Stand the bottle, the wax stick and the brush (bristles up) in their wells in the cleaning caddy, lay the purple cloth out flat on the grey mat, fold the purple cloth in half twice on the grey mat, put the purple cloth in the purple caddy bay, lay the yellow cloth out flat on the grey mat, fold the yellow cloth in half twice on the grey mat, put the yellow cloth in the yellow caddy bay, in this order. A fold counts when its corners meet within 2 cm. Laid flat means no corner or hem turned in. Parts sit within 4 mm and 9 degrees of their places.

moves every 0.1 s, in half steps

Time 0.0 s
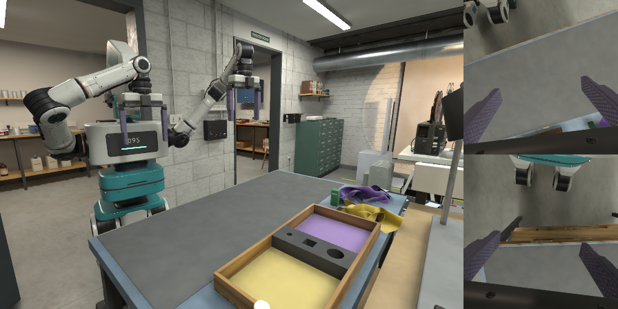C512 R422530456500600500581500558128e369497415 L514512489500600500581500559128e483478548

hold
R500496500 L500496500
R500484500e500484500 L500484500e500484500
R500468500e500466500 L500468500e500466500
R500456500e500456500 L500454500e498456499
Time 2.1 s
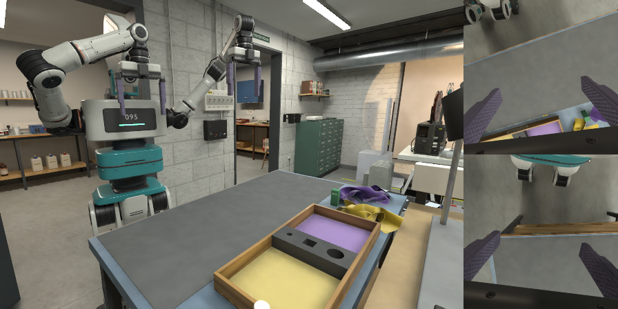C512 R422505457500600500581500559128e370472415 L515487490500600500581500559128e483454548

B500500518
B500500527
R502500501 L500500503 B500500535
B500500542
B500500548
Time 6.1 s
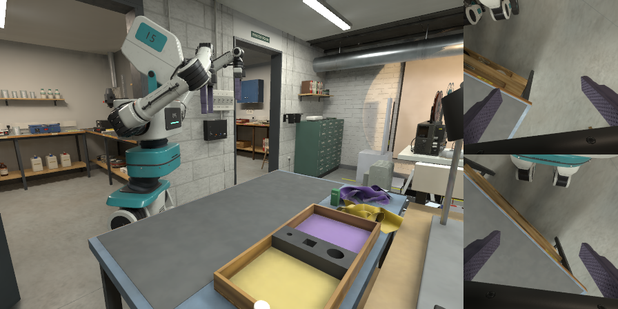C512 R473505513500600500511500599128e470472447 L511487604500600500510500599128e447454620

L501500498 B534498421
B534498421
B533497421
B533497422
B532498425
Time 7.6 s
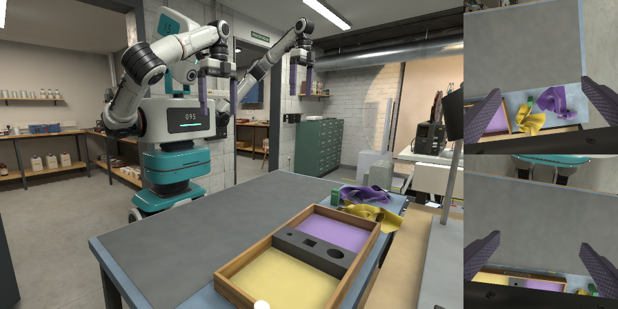C512 R490505451500600500570500572128e447472401 L576487499500600500569500572128e535454552

hold
hold
hold
hold
R501502496500504500460
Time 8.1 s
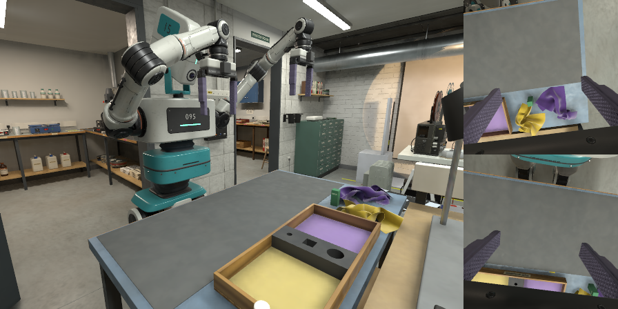C512 R490505451500600500570500572128e447472401 L576487499500600500569500572128e534454552

R502504488500508497460e482492490
R503510474501516496460e465484482
R502512463501522493500e455484476
R504516454501528493500e449486474
R505518450499532492460e446486474
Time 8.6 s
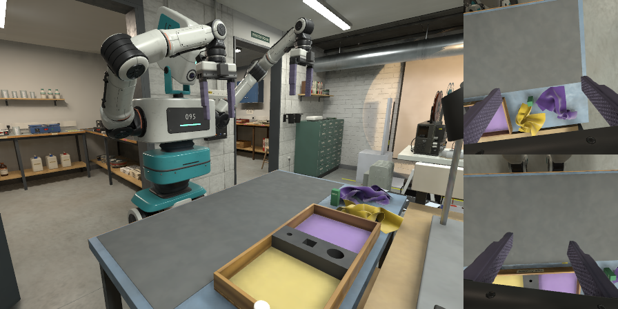C512 R491509442505600500583496556078e437469396 L576487499500600500569500572128e535454552

R504518447500532490472e446488477
R504518447500532490500
R504520447500534490500
R504520447499534492500
R504520447499534492500
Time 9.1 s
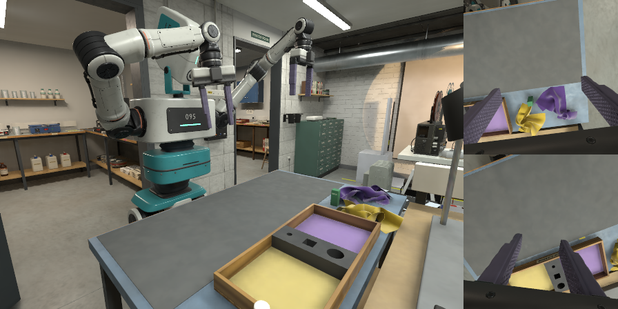C512 R492514427513599497596488527060e425469389 L576487499500600500569500572128e535454552

R506518448500534490500
R506518448500532490500
R506518445499532492500
R504520444499534492500
R505520443499534492500e470508489
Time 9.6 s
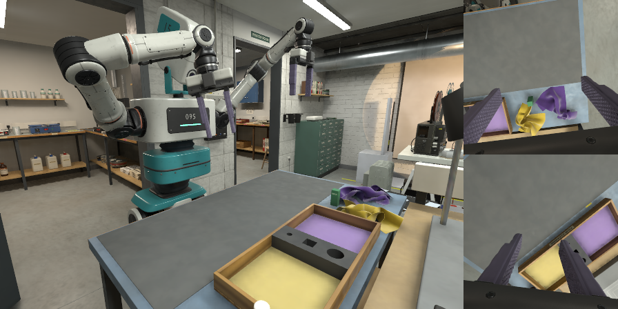C512 R494520412520598491598480495060e417473384 L576487499500600500569500572128e535454552

R507520444500532490500
R506518445500532490500
R504520444499534492500
R503522446499534492500
R503520448500534490500
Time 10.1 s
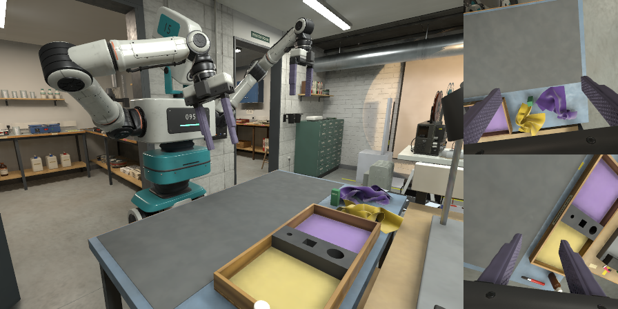C512 R495525397525596484589471465060e411477381 L576487499500600500569500572128e535454552

R503516448499532492500
R503516446499532492500
R503516446499534489500
R502518447500534490500
R502520450502532488500
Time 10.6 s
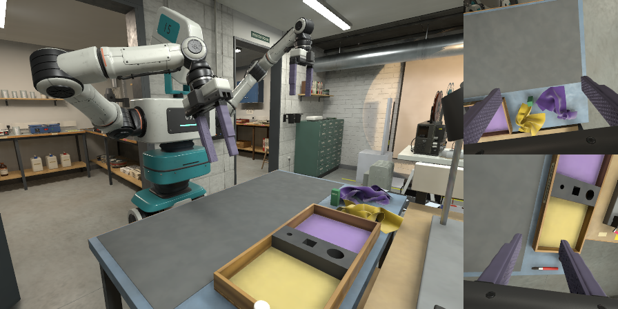C512 R496530382527593477570464438060e407480379 L576487499500600500569500572128e535454552

R505522450503530487500
R505526453504530485500
R505528455508530484500
R506526458510528482500
R506526458508528481500
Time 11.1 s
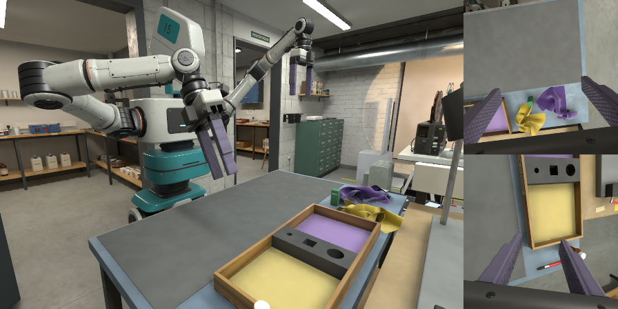C512 R498537369534590474544461419060e402487376 L576487499500600500569500572128e535454552

R506524458507528482500
R507524459507528482500
R507524459508528481500
R506526458510528482500
R504526457510528482500
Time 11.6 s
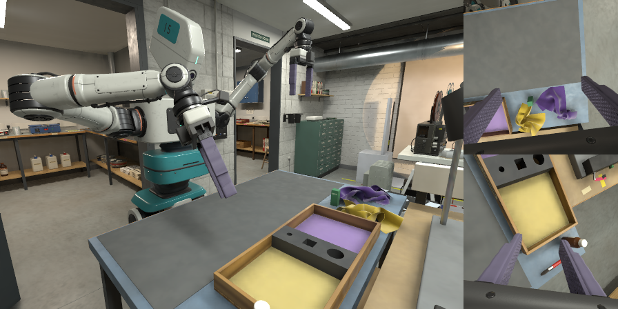C512 R500544358542586471513463408060e397493374 L576487499500600500569500572128e535454552

R506526458508528481500
R504526460507528482500
R503524458507528482500
R504524457508528481500
R505524455510528482500
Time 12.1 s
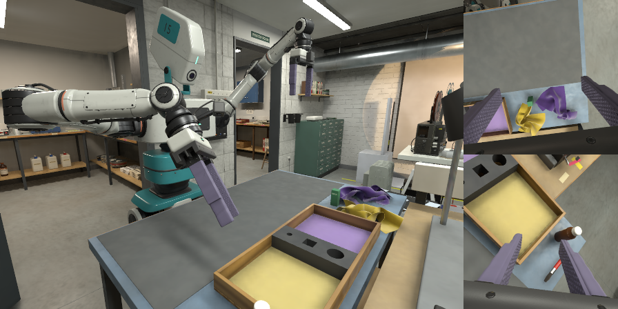C512 R501551346548581466481471406060e394499373 L576487499500600500569500572128e535454552

R505524455508528484500
R505524455507528482500
R505524455508528481500
R503524456508528481500
R503524456508528481500
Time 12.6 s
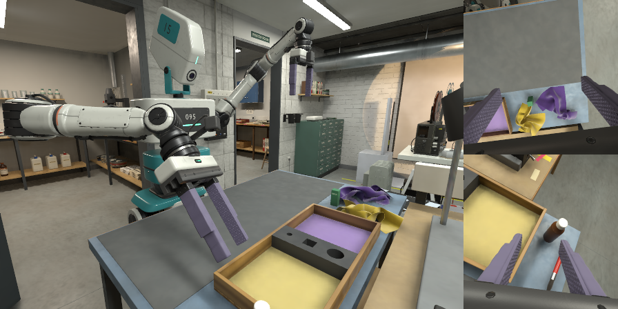C512 R502558334551575459453484413060e394504373 L576487499500600500569500572128e535454552

R503524456508528481500
R503524458508528484500e506510499
R502522463507526485500
R502516468506520487500
R502512478503514490500
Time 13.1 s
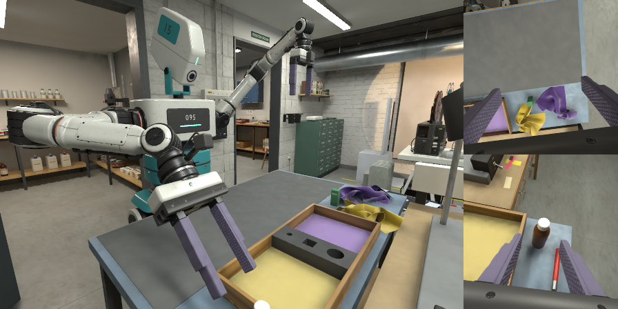C512 R503564323551571452433499426060e395508372 L576487499500600500569500572128e534454552

R502508488502510494500
R502502494
hold
hold
hold
R501504498500500500488
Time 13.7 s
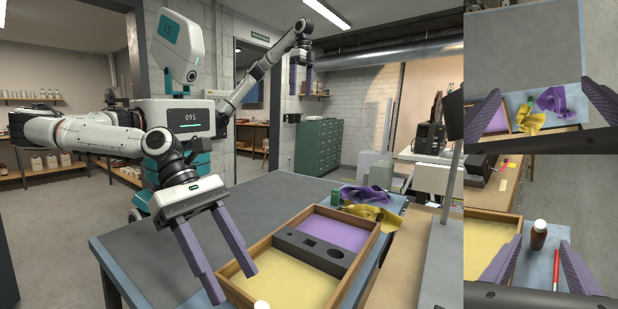C512 R503565322551571451431501428060e396509372 L576487499500600500569500572128e534454552

R507508495
R512514492
R516520487
R520526482
R524530481
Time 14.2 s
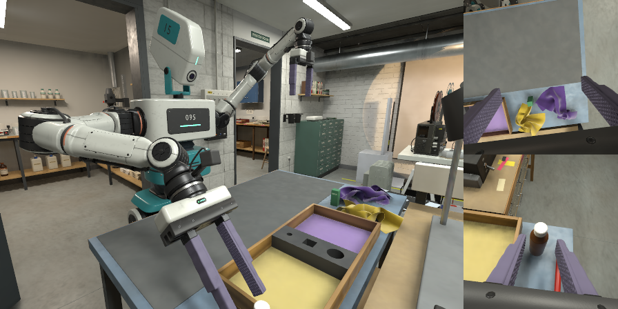C512 R508570318551571451431501428048e401511372 L576487499500600500569500572128e534454552

R525532479
R525528479
R522526482
R520522485
R513516490
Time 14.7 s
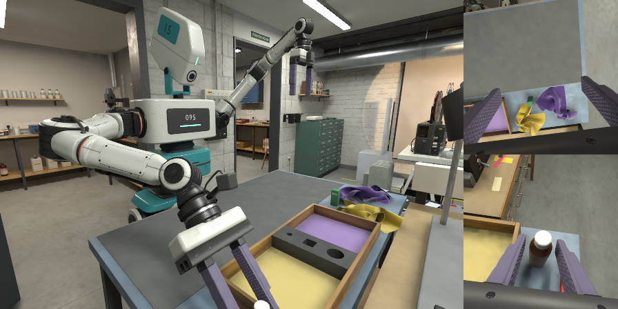C512 R514577314551571451431501428048e410515373 L576487499500600500569500572128e534454552

R508508494
hold
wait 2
R500500500500500500494
hold
hold
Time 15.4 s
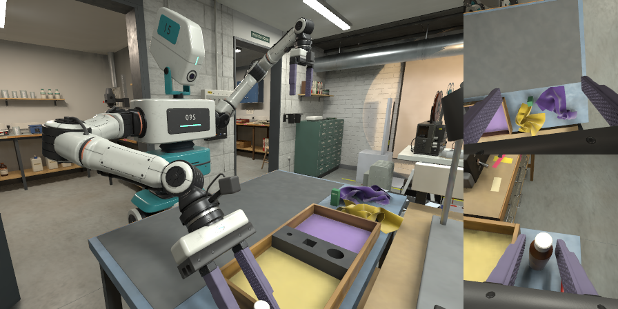C512 R514578313551571451431501428047e411516373 L576487499500600500569500572128e534454552

hold
R500500500500500500494
hold
R500500500500500500494
hold
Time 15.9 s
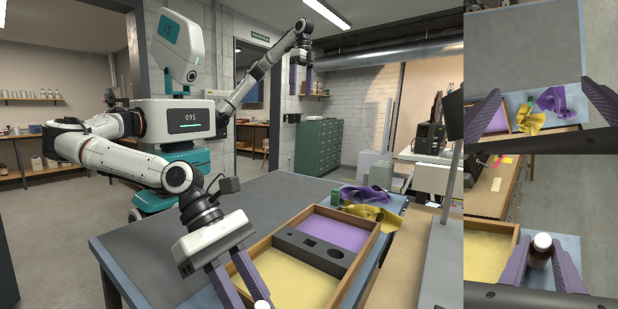C512 R514578313551571451431501428032e411516373 L576487499500600500569500572128e534454552

R500500500500500500494
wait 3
R500496500
R500488500
R500476500
R500466500
R500456500
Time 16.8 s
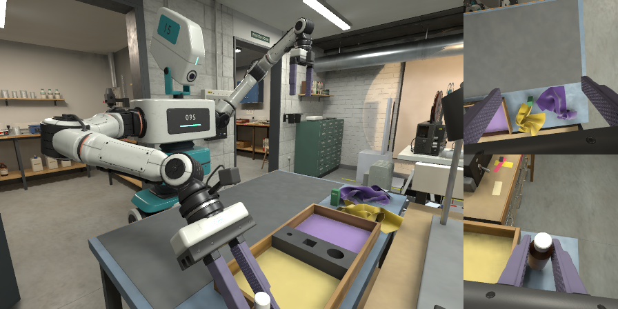C512 R514575313551571451431501428032e410514373 L576487499500600500569500572128e534454552

R502450501e498472499
R509452508
R517460517
R530470530
R542476544
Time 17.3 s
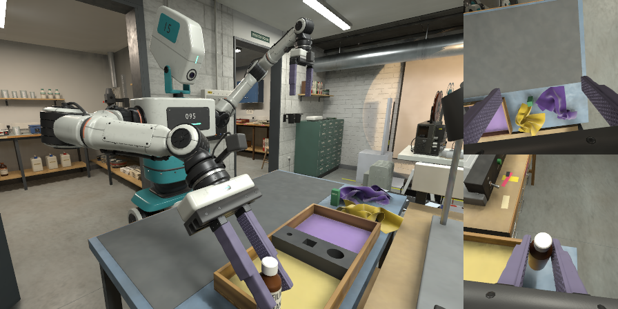C512 R518562317551571451431501428032e412508373 L576487499500600500569500572128e535453552

R554484554
R558488555
R559492558
R556494558
R560496559e555492519
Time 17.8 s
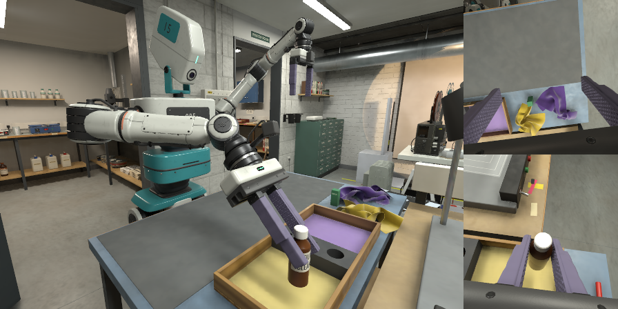C512 R534559332551571451431500428032e425507376 L576487499500600500569500572128e535453552

R564498557
R561502558
R559504558
R555504555
R552506553
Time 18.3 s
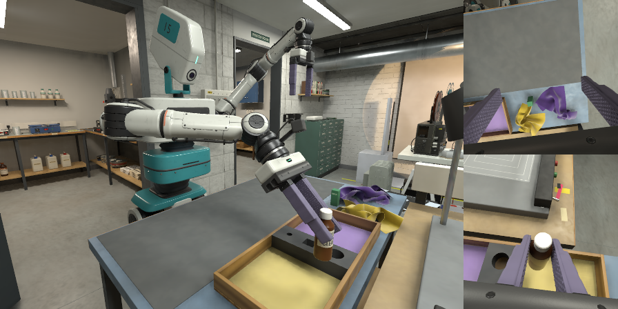C512 R550559348551571451430501428032e441507383 L576487499500600500569500572128e535453552

R547510546
R541514538
R533516532
R525516526
R515510517
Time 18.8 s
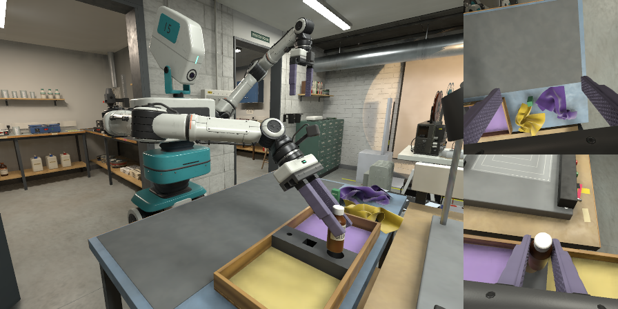C512 R561563358551571451430501428032e451509391 L576487499500600500569500572128e535454552

R508506509
hold
hold
hold
R500500500
R500502500
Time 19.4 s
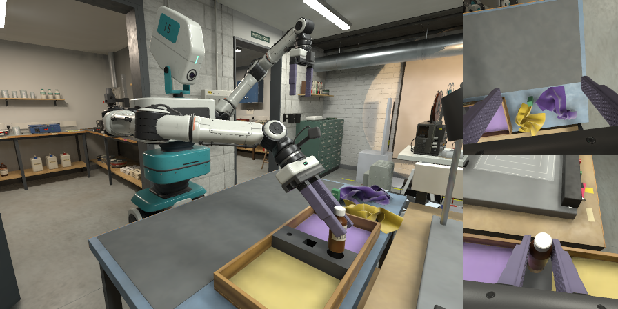C512 R562564360551571451431501428032e452510392 L576487499500600500569500572128e535454552

R500504500
R500506500
R500506500
R500508500
R499510502
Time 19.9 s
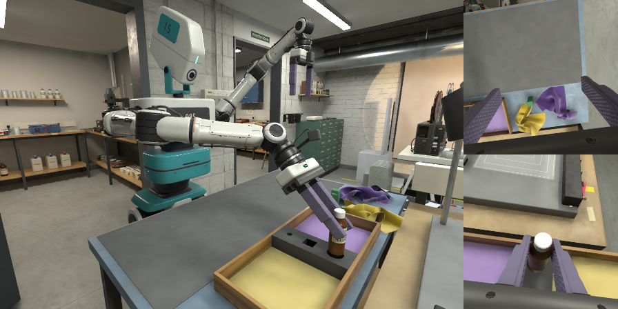C512 R562566360551571451431501428032e452511392 L576487499500600500569500572128e535454552

R499510502
R500510500
R501512498
R502512501
R500510500
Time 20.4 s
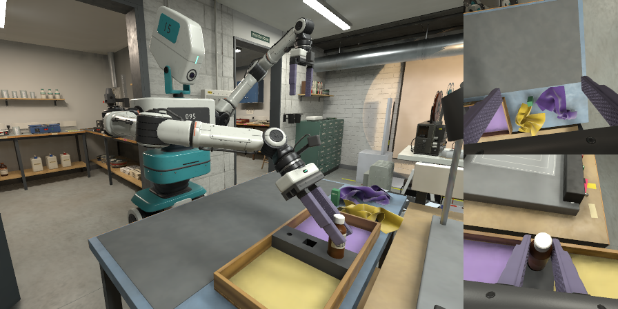C512 R562569360551571451430501428032e453512392 L576487499500600500569500572128e535454552

R500510500
R500510500
R499510502
R499510502
R499510502
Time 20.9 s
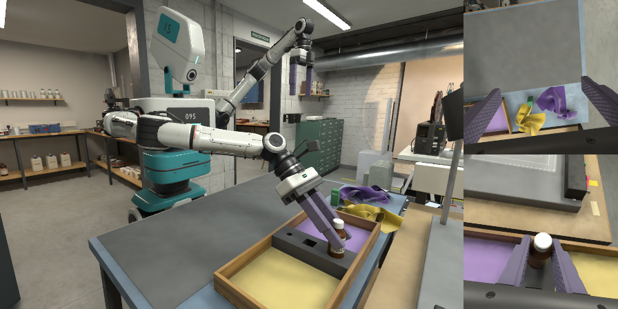C512 R562572360551571451431501428032e453514392 L576487499500600500569500572128e535454552

R500510500
R502510501
R500510500
R500510500
R500510500
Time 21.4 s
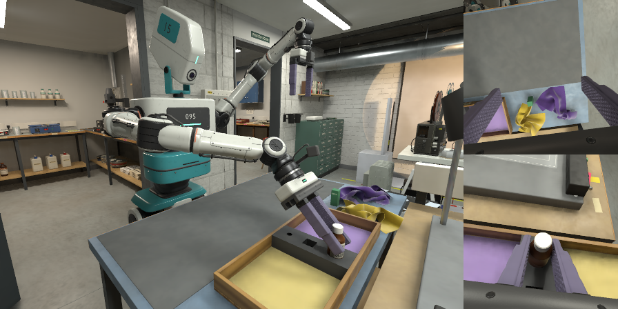C512 R562575360551571451431501428032e453515393 L576487499500600500569500572128e535454552

R502510501
R500510500
R500512500
R500516500
R500502500
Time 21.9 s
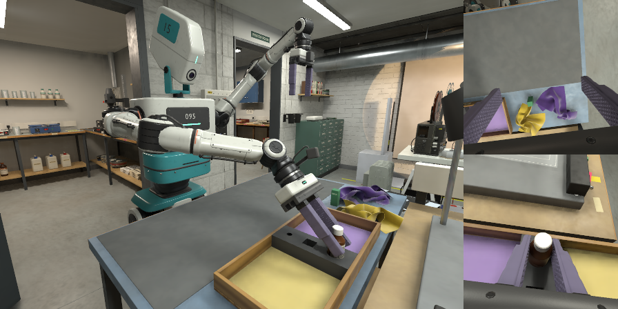C512 R562576360551570451431501428032e453516393 L575487500500600500569500572128e535453552

hold
hold
hold
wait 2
R500502500500500500525
hold
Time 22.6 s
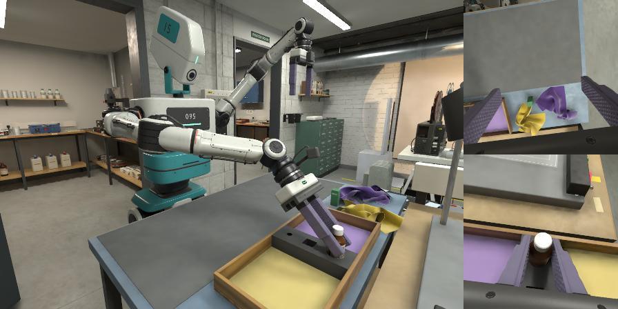C512 R562576360551570451431501428032e453516393 L576487499500600500569500572128e535454552

hold
hold
hold
hold
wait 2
R497494503
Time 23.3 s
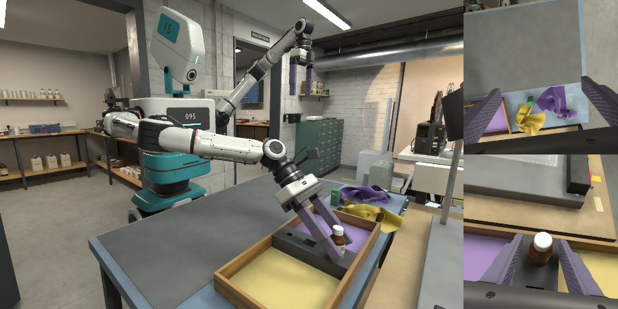C512 R562576360551571451431501428057e453516393 L576487499500600500569500572128e535454552

R492488506
R484476513
R478466521
R471458526
R469454529
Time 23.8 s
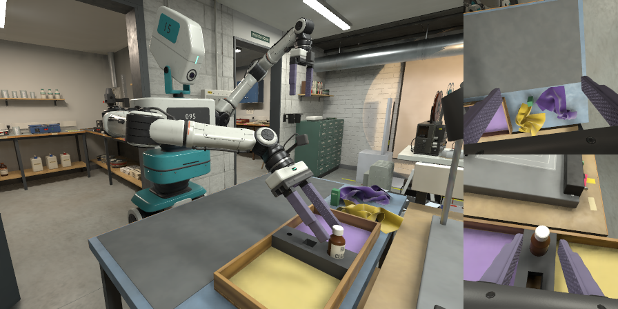C512 R556567365552570451431501428057e448511388 L576487499500600500569500572128e535454552

R469450529500500503500
R469452529
R470456527
R475462524
R485474516
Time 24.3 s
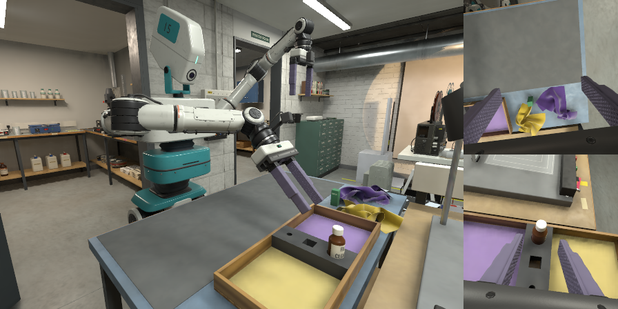C512 R549555373551571451431500428057e442504385 L576487499500600500569500572128e535454552

R491486508
hold
R499498502
hold
hold
R498500499499498502494 L501502498500504500460
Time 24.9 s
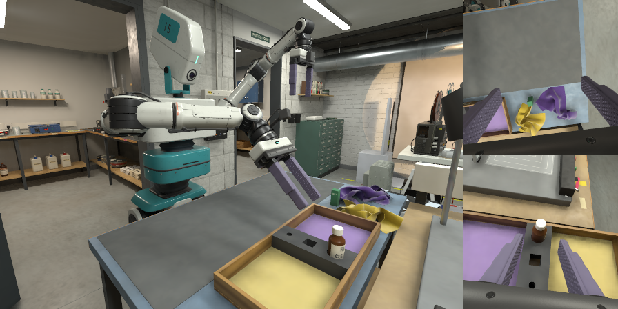C512 R548554373551571451431500428057e441503384 L576487499500600500569500572128e535454552

R495500496496494505500 L503506497500508497460
R491500492494488508500 L505514494501514496460
R483500489491482511494 L505518491499522494500
R478502482490478515500 L506524487499528492460
R475502483489474517494 L507526485500532490460
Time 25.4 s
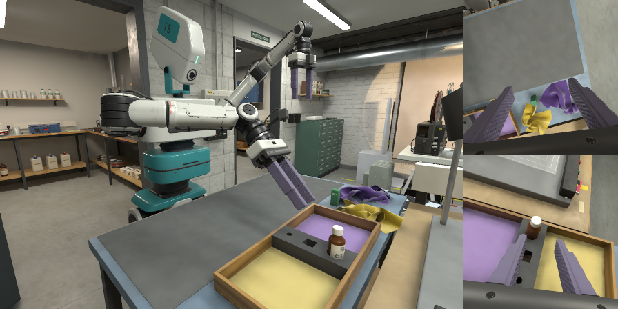C512 R544554371551572453441489420046e437501382 L577491497505600499580497560088e536455554

R475500483489474517500 L508526484499534492461
R475500483488474518496 L510528482499534492500
R475500483488474518500e476484491 L510528482500534490500
R474500481488474518500 L510528482500532490500
R475500480488474518500 L510528482499532492500
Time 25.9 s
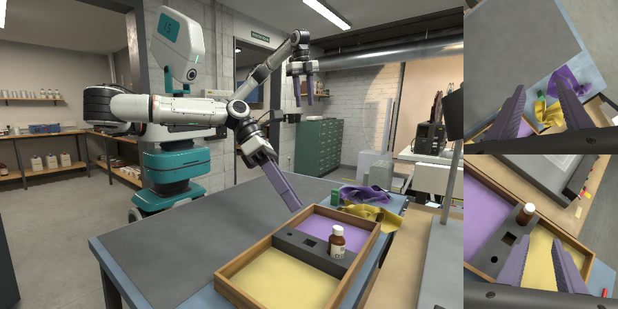C512 R537554366550575457467471410036e430498379 L580499492513599497594488531049e538458557

R477502481489474517500 L510528482499534492500
R475502483489474517500 L508526484499534492500
R474502484488474518500 L507524482500532490500
R474500484488472518500 L508524484500532490500
R473502483488472518500 L510526485499534492500
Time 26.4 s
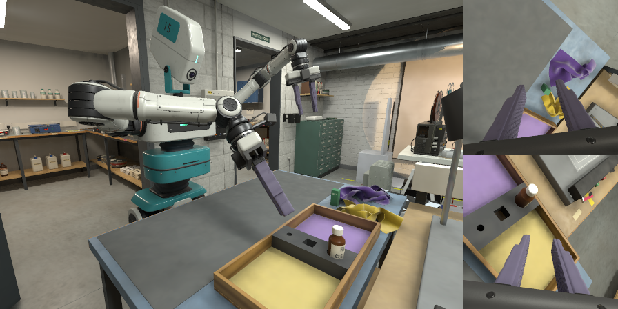C512 R530555361547579461497457410036e424496377 L582506488520598492598480499049e540462559

R474502481488474518500 L508528484499534492500
R474500481489474517500 L508528484500532490500
R472500480489474517500 L510526482499532492500
R472500480488474518500 L510524482499534492500
R474502481488474518500 L510526482500534490500
